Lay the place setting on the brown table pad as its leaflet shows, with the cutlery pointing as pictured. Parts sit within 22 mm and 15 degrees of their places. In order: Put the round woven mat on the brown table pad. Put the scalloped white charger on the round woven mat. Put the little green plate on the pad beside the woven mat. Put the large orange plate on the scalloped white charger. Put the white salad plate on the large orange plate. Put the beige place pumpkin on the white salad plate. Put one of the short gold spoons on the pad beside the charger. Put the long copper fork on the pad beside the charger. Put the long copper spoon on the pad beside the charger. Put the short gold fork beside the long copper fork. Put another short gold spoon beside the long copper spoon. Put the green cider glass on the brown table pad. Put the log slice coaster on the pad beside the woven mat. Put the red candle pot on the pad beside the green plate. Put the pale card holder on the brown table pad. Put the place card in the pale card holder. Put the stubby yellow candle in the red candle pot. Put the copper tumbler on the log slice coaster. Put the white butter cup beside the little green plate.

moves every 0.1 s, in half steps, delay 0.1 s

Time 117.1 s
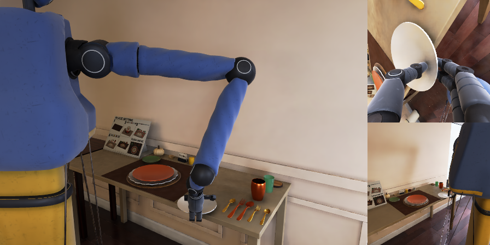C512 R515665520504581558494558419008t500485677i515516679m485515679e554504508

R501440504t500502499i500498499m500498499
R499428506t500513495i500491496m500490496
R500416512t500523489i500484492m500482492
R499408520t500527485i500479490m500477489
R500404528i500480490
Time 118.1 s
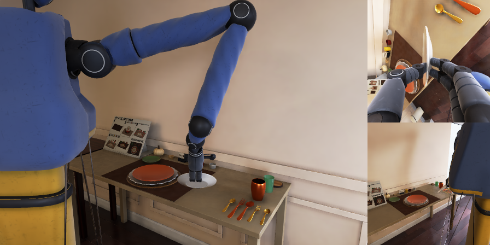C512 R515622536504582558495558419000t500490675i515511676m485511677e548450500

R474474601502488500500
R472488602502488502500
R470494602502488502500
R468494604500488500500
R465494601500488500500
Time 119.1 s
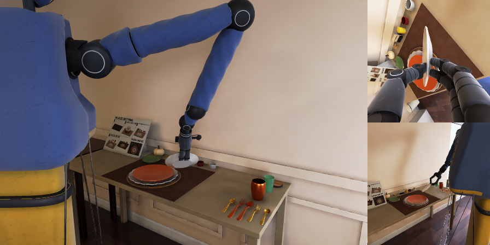C512 R498619592492582557513557419000t500490675i515511676m485511677e549455504

R433494586502486502500
R429494578502486500500
R421492573500484500500
R418492568500484500500
R413492563502484500500
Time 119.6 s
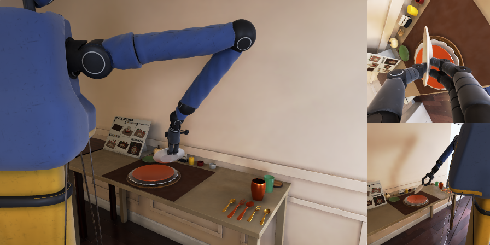C512 R479619613484582554523557421000t500490675i515511676m485511677e553475510

R408494559502484500500
R406494556500486500500
R413498550500486500500
R435518523500488500500
R464542490498490500500
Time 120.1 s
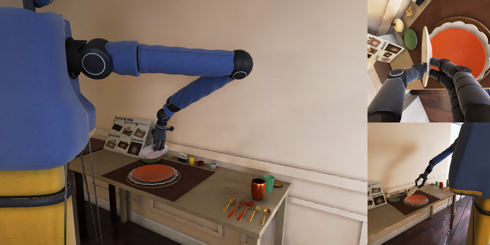C512 R457621627477583551534556425000t500490675i515511676m485511677e554502520

R496558460496496499500
R517566443495500497500
R527572439495500497500t500527483i500481491m500480491
R524572448495500497500
R519574456495500497500
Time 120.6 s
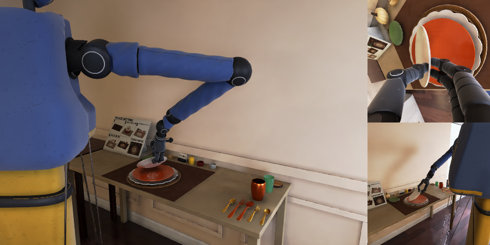C512 R460640615478586547537552423000t500492674i515511677m485511677e553505519

R515570465496500499500t500525485i500480491
R510556476
R505542483t500524486m500477489
R502530489
R499520494500500498500
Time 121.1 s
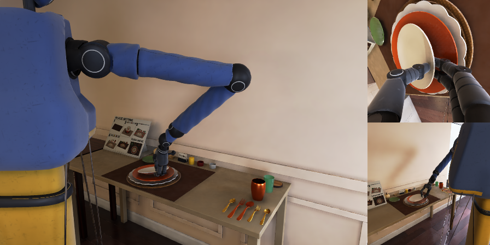C512 R463655609478586546537551422000t500493674i515513678m485513678e553512519

R497510496i500478489
R498502498498500498500
hold
hold
R498500498t500518491i500482492m500481492
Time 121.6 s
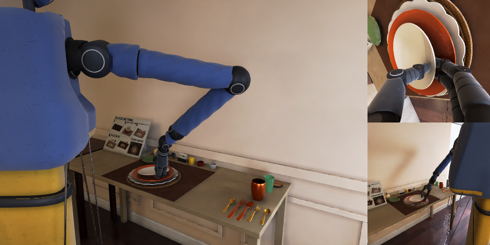C512 R463656609478587545537550422000t500493674i515513678m485513678e553513519

Rt500506498i500494498m500493498
Rt500499500i500501500m500501500
R498498500t500498500i500502500m500502500
Rt500497500i500502499m500502499
R499496496t500496500i500503499m500502499
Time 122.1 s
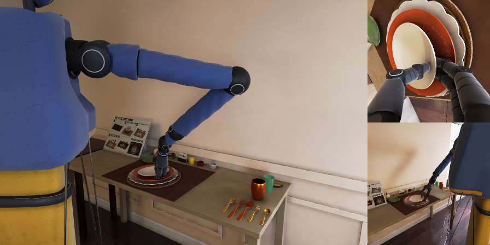C512 R463657609478587545537550422004t500491674i515516679m485517679e552514519

R504490485t500490501i500505499m500504498
R510486472t500491502m500504499
R516482463t500493502i500505500m500504499
R518478461
R511464470t500498501i500500501m500499500
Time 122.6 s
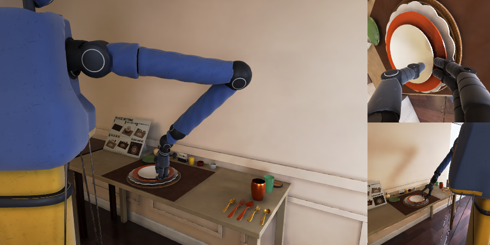C512 R466653602479587545537549422019t500480676i515522678m485522678e554506517

R507452481i500498500
R502454489
R501468494
R499482496
hold
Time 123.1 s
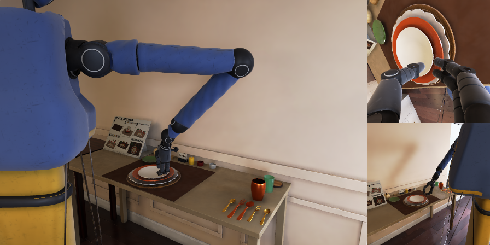C512 R467645599479587545537549422019t500479677i515521678m485520678e554495516

hold
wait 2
R497482507500504502500t500491500i500508500m500508500
R495470519498510502500t500482500i500516500m500517500
R492476542495520505500t500476500i500523500m500524500
R489490560491530509500t500474500i500526500m500526500
